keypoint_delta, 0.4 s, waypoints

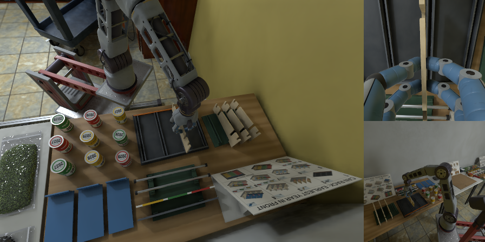R 78 636 302, 0 100 3, 95 0 31, 0, tips 18 -8 144, 18 7 143, -18 7 143, -18 -8 144. Base. Camera 1561, 11 88 46, 99 -12 0

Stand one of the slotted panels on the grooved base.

R369511476498499501498499501t500520488i500471481m500470481r500530481 B500500500
